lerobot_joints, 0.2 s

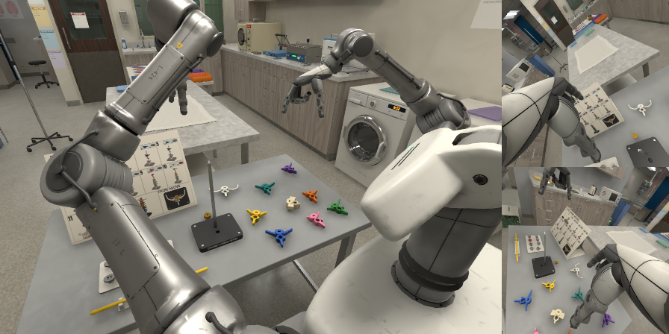R joints 83 81 -37 105 116 -84 23, 568 -276 1135, -15 21 -96, 82 58 0, 71, tips 9 -9 133, 17 110 134, 7 47 80, -11 43 72. L joints 100 39 -38 90 67 -116 61, 664 88 1198, 0 0 -100, -100 0 0, 74, tips 9 10 133, 16 -112 134, 6 -47 80, -11 -43 71. Torso joints 530. Base. Camera 7 287 1394, 72 -47 -51, -55 -84 0
{"right_j1.pos": 83.2, "right_j2.pos": 81.2, "right_j3.pos": -36.8, "right_j4.pos": 104.5, "right_j5.pos": 116.4, "right_j6.pos": -83.5, "right_j7.pos": 23.4, "right_grip.pos": 68, "right_thumb_x.pos": 8.9, "right_thumb_y.pos": -8.6, "right_thumb_z.pos": 133.4, "right_index_x.pos": 16.6, "right_index_y.pos": 109.5, "right_index_z.pos": 134.5, "right_middle_x.pos": 6.6, "right_middle_y.pos": 47.0, "right_middle_z.pos": 80.4, "right_ring_x.pos": -10.9, "right_ring_y.pos": 43.2, "right_ring_z.pos": 71.6, "left_j1.pos": 99.6, "left_j2.pos": 38.6, "left_j3.pos": -37.8, "left_j4.pos": 89.8, "left_j5.pos": 67.0, "left_j6.pos": -115.7, "left_j7.pos": 60.5, "left_grip.pos": 71, "left_thumb_x.pos": 8.7, "left_thumb_y.pos": 10.1, "left_thumb_z.pos": 133.0, "left_index_x.pos": 16.4, "left_index_y.pos": -112.2, "left_index_z.pos": 134.0, "left_middle_x.pos": 6.4, "left_middle_y.pos": -47.1, "left_middle_z.pos": 80.3, "left_ring_x.pos": -10.6, "left_ring_y.pos": -43.2, "left_ring_z.pos": 71.3, "t1.pos": 530.0, "forward.pos": 0.0, "left.pos": 0.0, "turn_left.pos": 0.0}

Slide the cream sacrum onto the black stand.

{"right_j1.pos": 77.5, "right_j2.pos": 83.0, "right_j3.pos": -36.8, "right_j4.pos": 109.2, "right_j5.pos": 115.0, "right_j6.pos": -78.4, "right_j7.pos": 22.8, "right_grip.pos": 53, "right_thumb_x.pos": 11.0, "right_thumb_y.pos": 2.4, "right_thumb_z.pos": 133.4, "right_index_x.pos": 16.6, "right_index_y.pos": 96.6, "right_index_z.pos": 135.5, "right_middle_x.pos": 6.7, "right_middle_y.pos": 46.7, "right_middle_z.pos": 80.1, "right_ring_x.pos": -10.9, "right_ring_y.pos": 43.5, "right_ring_z.pos": 71.9, "left_j1.pos": 99.6, "left_j2.pos": 38.6, "left_j3.pos": -37.8, "left_j4.pos": 89.7, "left_j5.pos": 67.0, "left_j6.pos": -115.7, "left_j7.pos": 60.5, "left_grip.pos": 71, "left_thumb_x.pos": 8.8, "left_thumb_y.pos": 9.9, "left_thumb_z.pos": 133.1, "left_index_x.pos": 16.2, "left_index_y.pos": -112.5, "left_index_z.pos": 134.8, "left_middle_x.pos": 6.4, "left_middle_y.pos": -47.1, "left_middle_z.pos": 80.1, "left_ring_x.pos": -10.6, "left_ring_y.pos": -43.2, "left_ring_z.pos": 71.2, "t1.pos": 529.9, "forward.pos": 0.0, "left.pos": -0.1, "turn_left.pos": 0.0}
